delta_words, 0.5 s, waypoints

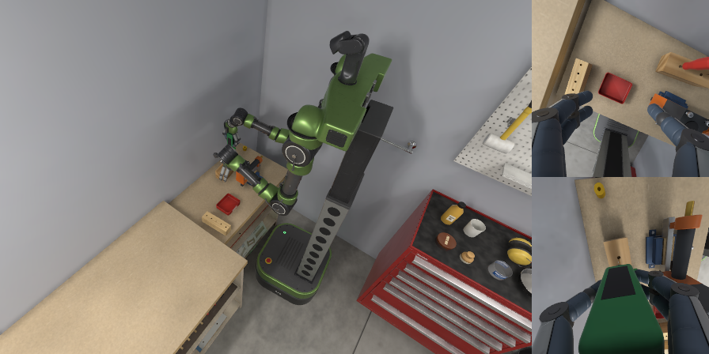R -117 1245 1343, 2 100 -3, 82 -4 -57, 36, tips 0 -26 144, 12 26 146, -12 28 146. L -121 1194 1040, -17 98 4, 26 0 97, 76, tips 0 47 146, 12 -46 147, -12 -46 147. Base. Camera 2218, 6 76 65, 100 -8 0

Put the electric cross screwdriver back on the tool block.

R down 6 tipaway 0 close 15t500525491i500479493m500478493 L right 0 tipaway 0 open 1t500500500i500500500m500500500 B500500500
